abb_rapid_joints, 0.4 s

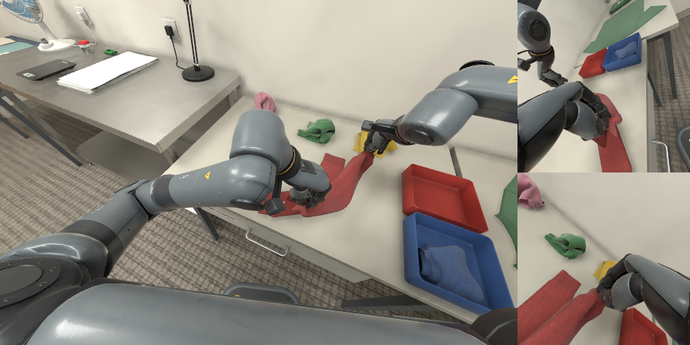R joints 113 98 -113 120 -113 57 -110, 528 -281 946, 7 -2 -100, 96 -27 8, 0, tips 16 51 119, 24 55 124, 6 57 124, -13 52 121. L joints 43 29 -48 144 53 -92 25, 333 -76 947, 0 0 -100, -30 95 0, 0, tips 16 -46 120, 24 -58 125, 6 -57 124, -13 -52 121. Torso joints 565. Base. Head 6 52. Camera 125 7 1313, 61 6 -79, 10 -99 0
T_ROB_R: MoveAbsJ [113.3,97.5,-113.1,120.5,-112.8,56.9,-110.3], vmax, fine, tool0;
T_ROB_R: g_MoveTo 0.0;
T_ROB_R: Set_thumb [16.1,51.1,118.8];
T_ROB_R: Set_index [24.3,55.4,123.6];
T_ROB_R: Set_middle [5.6,57.0,124.4];
T_ROB_R: Set_ring [-13.0,52.0,120.8];
T_ROB_L: MoveAbsJ [43.3,29.0,-47.7,143.7,52.7,-92.0,25.0], vmax, fine, tool0;
T_ROB_L: g_MoveTo 0.0;
T_ROB_L: Set_thumb [16.4,-46.5,120.5];
T_ROB_L: Set_index [24.5,-58.1,124.8];
T_ROB_L: Set_middle [5.6,-57.1,124.3];
T_ROB_L: Set_ring [-13.0,-52.0,121.2];
Set_torso [565.4];
Set_base [0.0,0.0,0.0];
Set_head [6.0,52.0];

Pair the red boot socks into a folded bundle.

T_ROB_R: MoveAbsJ [110.2,96.4,-114.0,123.6,-123.6,54.6,-100.6], vmax, fine, tool0;
T_ROB_R: Set_thumb [21.7,71.8,106.8];
T_ROB_R: Set_index [22.4,37.5,114.9];
T_ROB_R: Set_middle [5.6,46.1,119.2];
T_ROB_R: Set_ring [-13.1,51.9,120.8];
T_ROB_L: MoveAbsJ [39.3,29.9,-50.6,143.5,48.2,-89.5,22.5], vmax, fine, tool0;
T_ROB_L: Set_thumb [21.5,-72.6,105.4];
T_ROB_L: Set_index [22.5,-37.2,115.6];
T_ROB_L: Set_middle [5.6,-46.2,119.2];
T_ROB_L: Set_ring [-13.1,-51.9,121.2];
Set_head [5.9,52.0];
